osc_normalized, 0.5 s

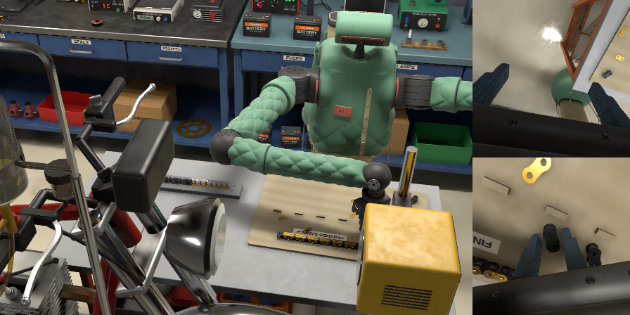R 740 32 25, 0 0 -100, -53 85 0, 28. L 647 427 278, 0 0 -100, 0 -100 0, 110. Base. Camera 2142 -201 1342, -79 -11 -60, -12 99 -1

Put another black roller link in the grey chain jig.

[0.000, 0.000, 0.000, 0.000, 0.000, 0.000, 0.99, 0.000, 0.000, 0.000, 0.000, 0.000, 0.000, -1.00, 0.000, 0.000, 0.000]
